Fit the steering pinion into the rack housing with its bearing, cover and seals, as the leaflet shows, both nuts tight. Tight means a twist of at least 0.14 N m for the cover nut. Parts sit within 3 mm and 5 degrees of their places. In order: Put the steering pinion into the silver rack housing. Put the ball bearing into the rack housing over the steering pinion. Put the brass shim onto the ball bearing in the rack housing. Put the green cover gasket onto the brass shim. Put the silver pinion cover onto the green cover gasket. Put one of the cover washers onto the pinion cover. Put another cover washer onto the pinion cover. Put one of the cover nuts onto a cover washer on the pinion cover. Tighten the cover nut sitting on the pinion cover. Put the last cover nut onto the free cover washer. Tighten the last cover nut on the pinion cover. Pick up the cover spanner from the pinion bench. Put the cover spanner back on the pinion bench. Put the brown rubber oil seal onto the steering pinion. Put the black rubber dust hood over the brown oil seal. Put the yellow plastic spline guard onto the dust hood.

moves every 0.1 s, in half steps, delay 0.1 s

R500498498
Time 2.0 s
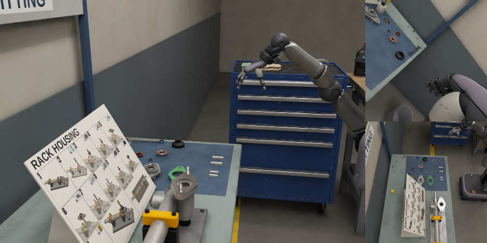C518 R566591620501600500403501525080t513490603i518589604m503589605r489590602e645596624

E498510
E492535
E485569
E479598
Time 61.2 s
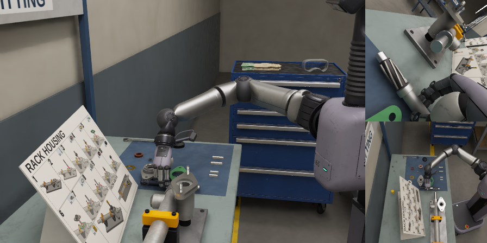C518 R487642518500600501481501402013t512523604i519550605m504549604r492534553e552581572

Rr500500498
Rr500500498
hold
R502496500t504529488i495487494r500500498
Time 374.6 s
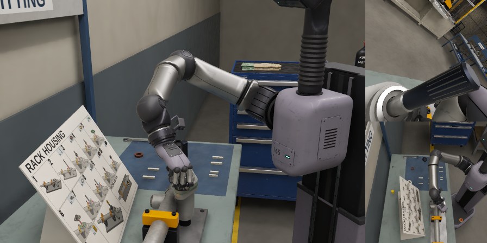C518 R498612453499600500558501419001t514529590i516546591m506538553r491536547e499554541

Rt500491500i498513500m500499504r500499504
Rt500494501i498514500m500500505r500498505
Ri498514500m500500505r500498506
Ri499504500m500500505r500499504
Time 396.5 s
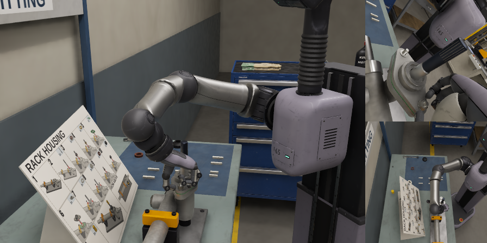C518 R499612454500600499596500529014t514520591i514558591m505536562r492534555e498564513

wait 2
R502500498
Rt500504500i500496501
Rt500505500
Ri500495501
Ri501495500
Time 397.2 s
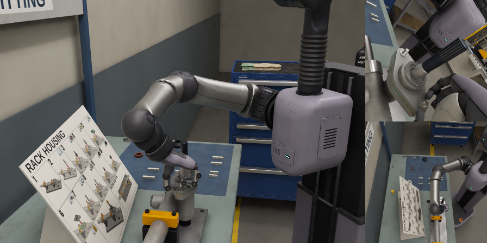C518 R499612454500600499596500530010t514523591i514556592m505536562r492534555e498564512

Ri501494500
Rt500502500i500494500
Rt500502500i500495500
Rt500503500i500499500
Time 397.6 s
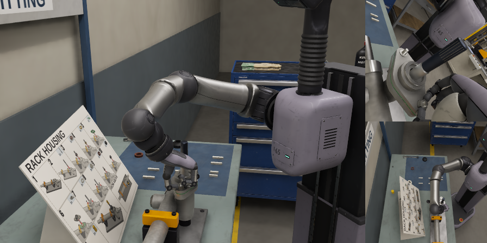C518 R499612454500600499596500529005t514525591i515550592m505536562r492534555e498564512

Rt500504499
Rt500504499
Rt500505499
Rt500502499i500497499
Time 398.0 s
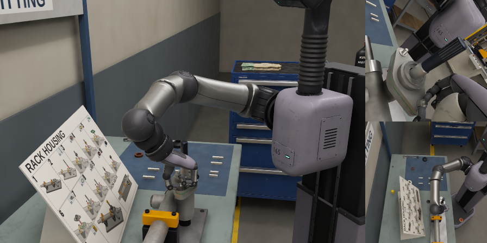C518 R499612454500600499596500529003t514527591i515550592m505536562r492534555e498564512

R502502502500502502500t501504497i501494497m500500498r500500498
R502500502500522502500t501506496i501492496m500500497
R500500500500546500500t501507497r500500497
R498498500500566500500m500500497
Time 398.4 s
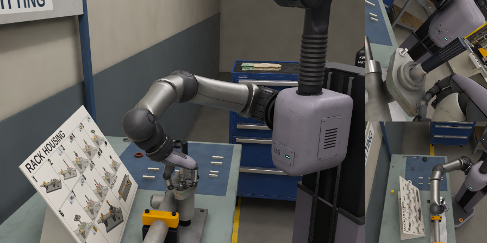C518 R499612454499600499597501526001t515529589i516547591m505537561r492534554e498564513

R498498498500578500500r500500498
R498498498500586502500m500500497r500500498
R498498498498592500500r500500498e495486582
R498498500498592500500m500500497r500500498
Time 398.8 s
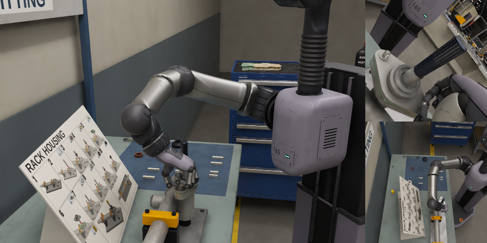C518 R499612454499600500598501480000t514529589i516545590m506537558r492534551e496562524

R498498500498588500500t502506498r500500498
R498498498500580500500m499500498r500501498
R496500496500568500500i501495498m499500498r500501498
R495498493498544500500m500500498
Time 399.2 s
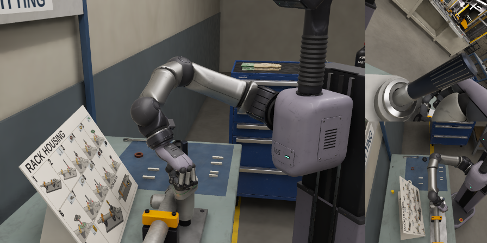C518 R499612454499600500573501432000t515531589i516545590m506538556r492534549e497558537

R495498493498522500500t500503500i500499500m500500499r500500501
Rt500500501i500503501m500499503r500499503
Rt499495501i499506501m500499504r500499504
Rt499488502i498512501m500500505r500499504
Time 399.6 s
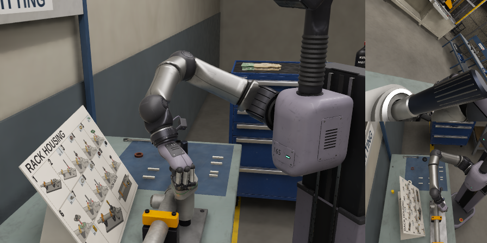C518 R500612454499600500559500419000t515533589i516544590m506538555r492535549e499555541

Rt499486502i498513501m500500504r500500504
Rt499490502m500500503r500500503
Rt499496500m499500502r500500502
hold
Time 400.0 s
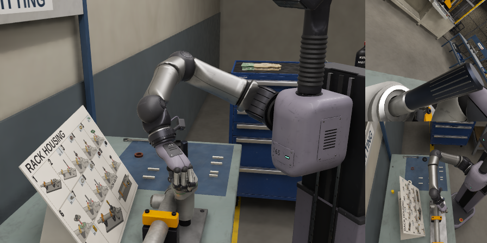C518 R498612453499600500558500419014t515520591i514557591m506537561r492534554e498555541

R502500498500494500500m500500501r500500501
R502500498502470500500t500501500
R504500498502440500500
R504500496500412500500
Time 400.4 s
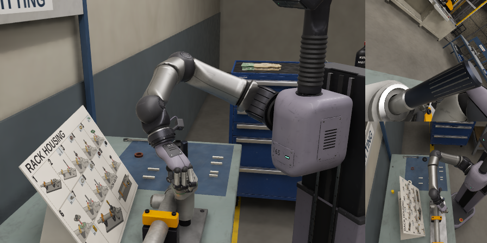C518 R498612453499600500563500422015t514520590i514559591m505537562r492534555e498556540

R504500496500396500500
R504500496500390500500
R506500497500390500500e504528406
R506498499500398500500
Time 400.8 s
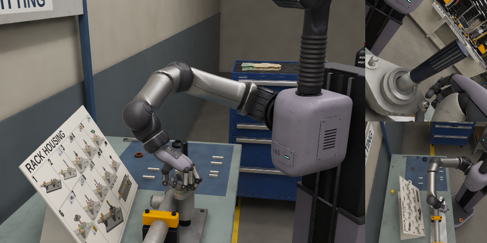C518 R498612454499600499596501471015t514520590i514559591m505537562r492534555e496561526

R506498501502410500500
R504498500502442500500
hold
hold
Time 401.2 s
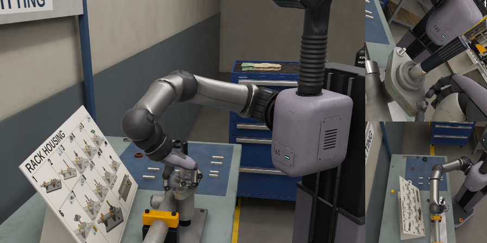C518 R499612453500600499596500527015t514520590i514560592m505537562r492534555e498564513

hold
hold
hold
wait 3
Rt500501500i500499500
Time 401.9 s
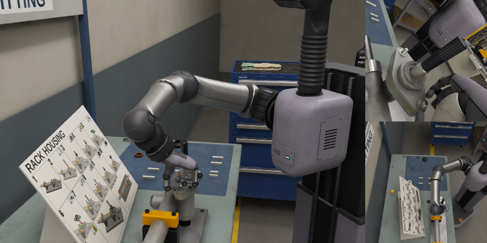C518 R499612454500600500596500529015t514520590i514560592m505537562r492534555e499564512

Rt500505500
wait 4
Rt500497500
Rt500499499i501495498m500500499r500500499
Rt500503498i501493497m500500497r500500497
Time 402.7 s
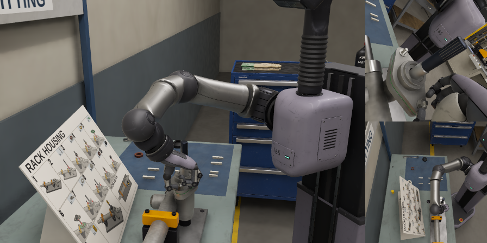C518 R499612454500600499596500529012t514524590i514561592m505537562r492534555e498564512

Rt501505498i502492497
Rt501505499i501495499m500500497
Rt501504499i500497500m500500497r500500498
Ri500498500r500500498
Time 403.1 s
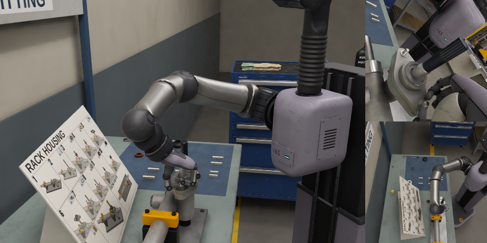C518 R498612454500600499596500529005t514527589i515553589m505537559r492534553e498564512

Rt500504499i500497500m500500497r500500498
Rt500505499r500500498
Ri500497500m500500498r500500498
Rt500506499m500500498r500500498
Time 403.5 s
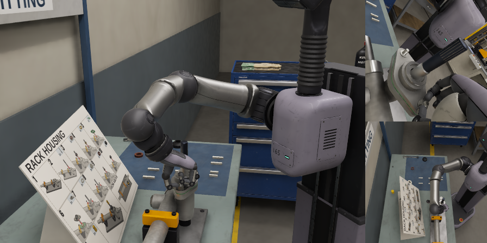C518 R498612454500600499596500529003t515528589i515551590m506537556r492534550e498564512

Ri500497499m500500498r500501498
Rt500506498m500501498
R504502500500514500500i500496499
R502502500500538500500r500501499
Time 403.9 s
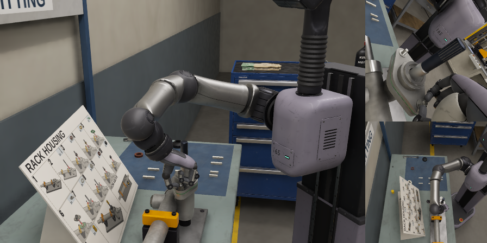C518 R498611454500600499596500529002t515528589i515550590m506537553r492535548e499564512

R502504500500560500500
R502504500500576500500t501506499e484496565
R502504500500586500500
R502502500500590500500t501506499i501497499
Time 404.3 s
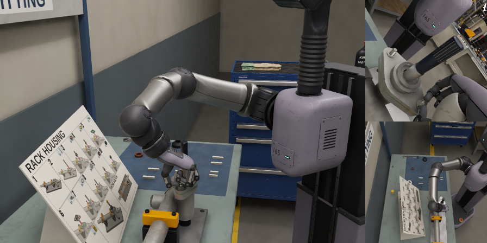C518 R498611453499600499600501498002t514529589i515549590m506538553r492536547e497563519

R502502500500592500500t501507498i501496499
R502500500500590500500
R502498500498582500500
R502496498498574500500i500497499
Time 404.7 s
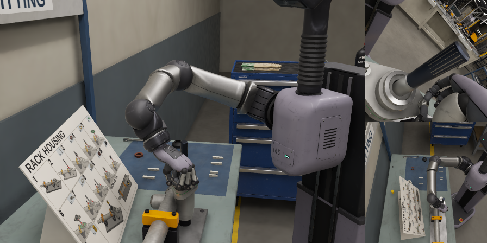C518 R499612453499600500583501445000t513531589i516548590m506538553r492536547e496559533

R502496496498552500500t502506498
hold
Rt502504499i500499499m500499501r500500501
Rt500496501i499505501m500499504r500499504
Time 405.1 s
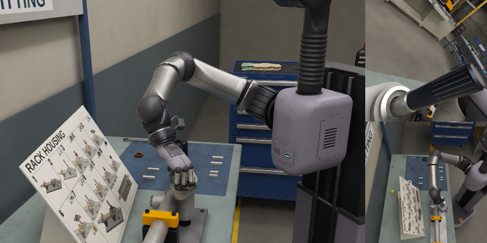C518 R499612454500600500559500419000t514531589i516547590m506538553r492536547e498555541

Rt499490502i498511502m500499508r500497506
Rt498489502i498511501m500500507r500498506
Rm500500505r500500505
R500500498502500500500t499496500m500500503
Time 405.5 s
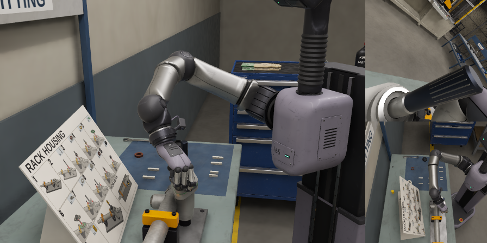C518 R499612453499600499558500419010t515523591i514556592m506537560r492533553e498555541

R502500500i500501500
hold
R502498498500478500500
R504498498500450500500
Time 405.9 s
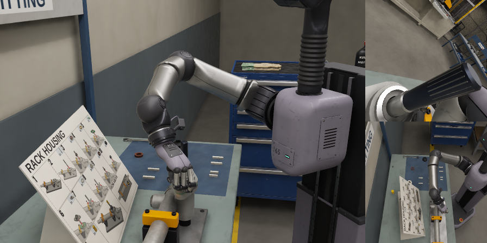C518 R499612453499600500558501419015t514520591i514559591m506537562r492534555e498555540

R504498498500420500500
R504498498500400500500e487540425
R504500498500390500500
R504500498500388500500
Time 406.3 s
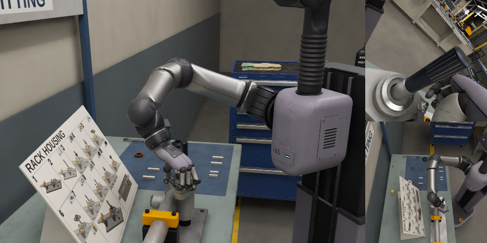C518 R499612453499600500587501450015t514520591i514559591m506537562r492534555e496560532

R504500498500394500500
R504500500500406500500
R504498500502434500500
R502498500502464502500
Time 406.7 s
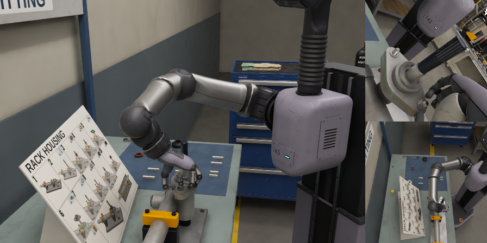C518 R499612454500600499599500515015t514520591i514559591m506537562r492534555e497564516

hold
R502500500
hold
R504498500500502500500
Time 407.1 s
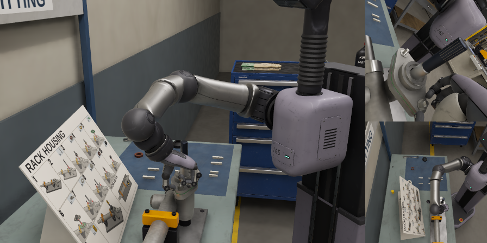C518 R498612454499600499595501530015t514520591i514559591m506537562r492534555e499564512

R502498500
hold
R502500500500494500500
R504500498500474500500
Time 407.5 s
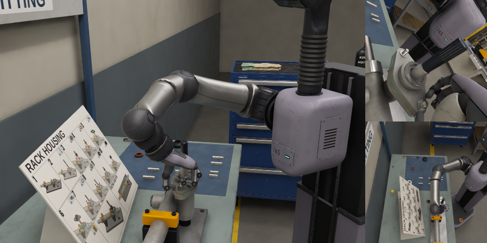C518 R498612454500600499595501530015t514520591i514559591m506537562r492534555e498564512

R504500498500460500500
R504498498500466500500
hold
hold
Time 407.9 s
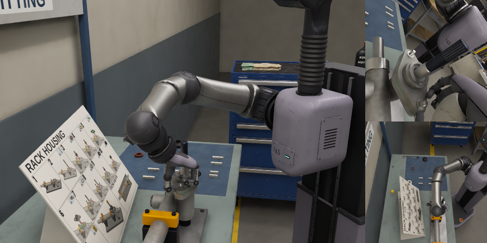C518 R499612454500600499588500548015t514520591i514559591m506537562r492534555e500564509

hold
Rt500502500i500499501
Rt501505500i501495501
hold
Ri500495500
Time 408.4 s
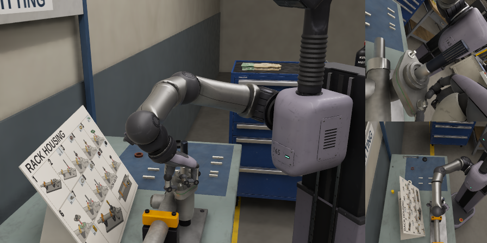C518 R499612454500600499588500548013t514521591i514557592m506537562r492534555e500564509

Rt500502500i500494500
hold
Rt500502500i501494500
Rt500503500i501494500
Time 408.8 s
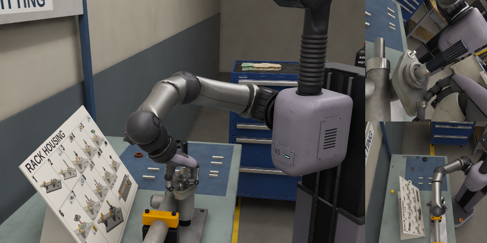C518 R499612454500600499588500548006t515525591i515551592m506537562r492534555e500564509

Ri501494499
Rt500501498i500497498
Rt501511494i502489493m500500498r500500498
Rt503518490i504484488m500500497
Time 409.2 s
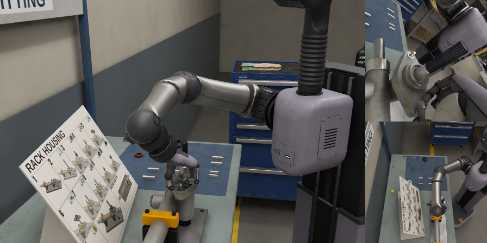C518 R499611454500600499588501548003t514526591i516546592m506537563r492534555e500564509

Rt503519490i504483488r500500498
R500496496500510500500t503518490i504484488m499500497r500500498
R500498496500524502500t503517491i503485490r500500498
R501498494500536502500t503518490r500500498
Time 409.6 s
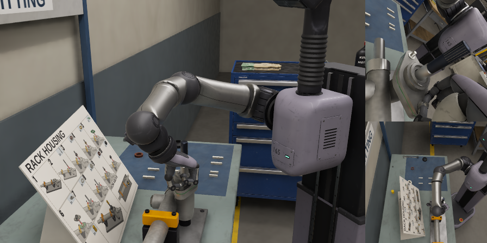C518 R499612454500600499588500547000t514529589i516543590m506538561r492534553e500564509

R501498494500542502500t504519489i503483489m500500497r500500498
R501498494500548500500t505520488i504483488r500500498
R500498496500552502500i504483487r500500498
R498500496500556502500t506521487i504482486m500500498r500500498
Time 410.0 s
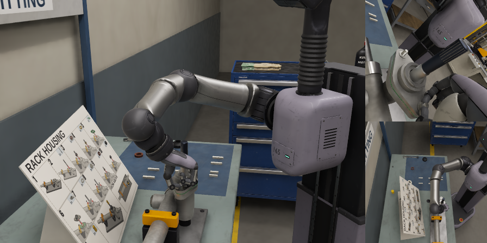C518 R499612454500600500597500524000t511530590i517542590m505539559r492534550e498564514

R496500496500558502500r500501498
R496500496498560500500m500500498
R501500492498560500500t510521488i503489491m500500498r500501499
R507502495500560500500i500497501m500500498
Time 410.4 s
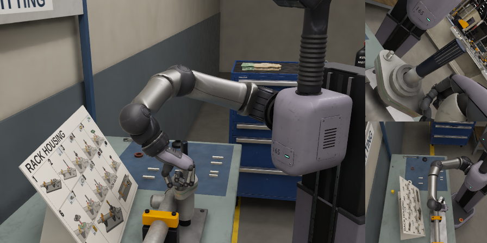C518 R498611454499600500599501488000t509534588i519529580m506539557r492535548e497562522

R514500499500558500500t506515491i499501506
R516498499500556500500t506515491i499502505m500499498r500501499
R516500499500554500500
R516500499502552500500t506514490i500501501e504488541
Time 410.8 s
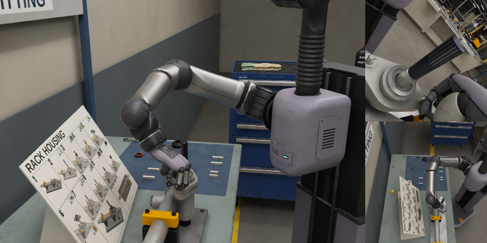C518 R497612453499600499588500452000t512541587i520523579m506539555r492536547e496559531

R516502497502548500500m500499499
R516502497502544500500
R516502497500540500500
R516502495500528500500i499501502m500500499
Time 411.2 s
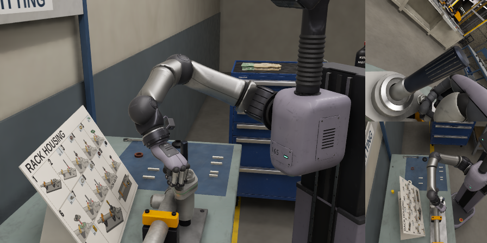C518 R497612453499600500568500427000t512542587i520524579m506538553r492536547e498556538

hold
hold
R518502496502500500500
hold
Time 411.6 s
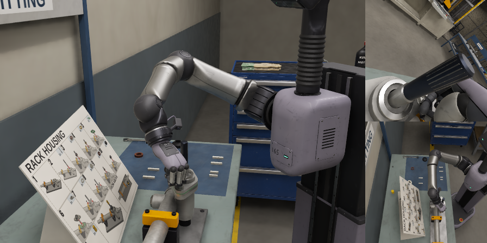C518 R497612453499600499558500419000t512543587i520523579m506538552r492536547e499554541

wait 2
Rt505508493i499506504m500499501r500499501
Rt503495500i497520510m500499505r500499504
Rt502482504i495532513m500499508r500498508
R516502495t500478503i494534514m500500507
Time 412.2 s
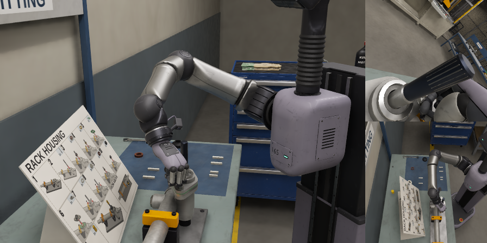C518 R497611453499600499557499418000t511542587i520525578m506537554r492536548e499554541

Rt502481502i495529510m500500502
Rt504486502i496520506m500500502
Rt505490503i499505501m500500502
Rt503495502i500499500
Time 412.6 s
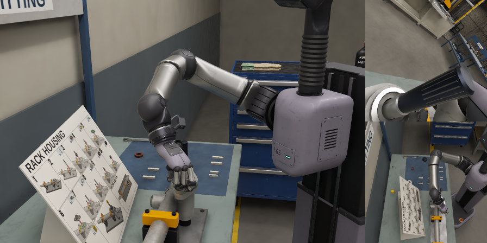C518 R499611452499600500558500418014t512522589i514561592m506537560r492534555e499554540

R504500498500478500500t501501500
R504500498502448500500i501498499
R504500498502420500500t499503499i500499499
R502500496500400500500t500502500
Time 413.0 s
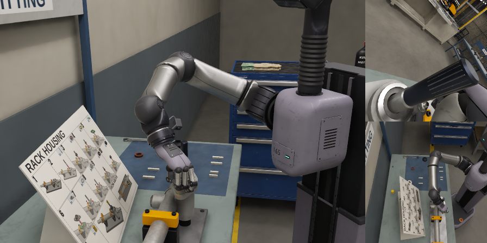C518 R499612453499600500568501427017t514518591i514560592m506537562r492534555e498556538

R504500496500390500500t500501500
R504498498500388500500
R504498500500394500500
R506498501500406500500
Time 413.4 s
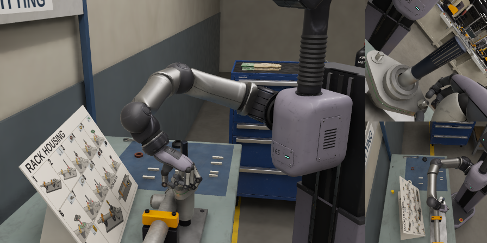C518 R498612453499600499599501484015t514520591i514559591m506537562r492534555e497561523

R504498500502434500500
R504498498502466500500
hold
R502498500500498502500
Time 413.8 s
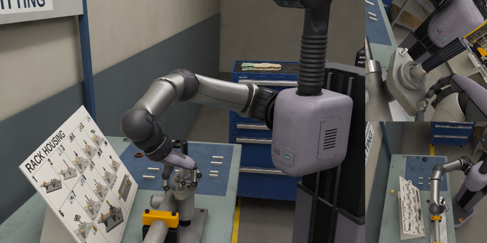C518 R498612454500600499596500529015t514520590i514559591m506537562r492534555e499563512

hold
hold
R502500500500500500500
hold
R502492500
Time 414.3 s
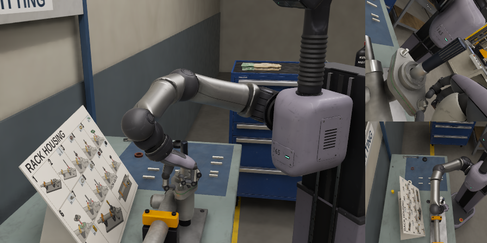C518 R498612454499600499595501530015t514520590i514559591m506537562r492534555e499563512

R504480498500504500500
R502464498500506500500
R500454498500510500500e504488504
R498450498500516500500
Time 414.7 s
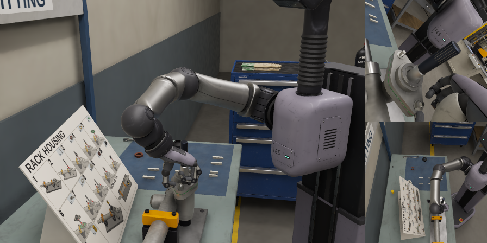C518 R498609453500600499596500528015t514520590i514559591m506537562r492534555e499562512

R498448498500524500500
R500448500500532500500
R500448500500540500500
R500448500500542500500
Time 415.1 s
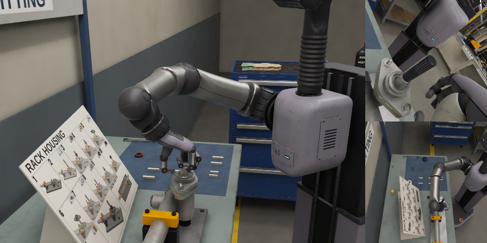C518 R498600453500600499599500515015t514520590i514559591m506537562r492534555e500559514

R500448498500544500500
R498448498500544500500
R496448498500544500500
R490454503500544500500
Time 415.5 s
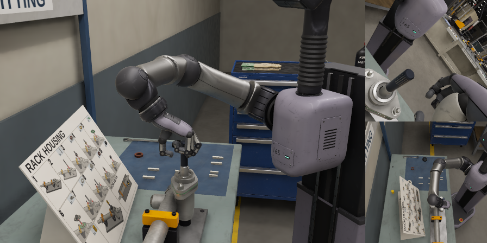C518 R498590453499600500599501487015t514520590i514559591m506537562r492534555e501554519

R483466511500542500500
R485480513500532500500
hold
R500496502500506500500
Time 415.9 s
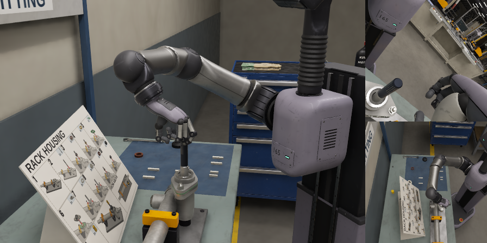C518 R495584454499600500593501462015t514520590i514559591m506537562r492534555e501550525

hold
hold
R491496509500516500500
R478492518500530500500
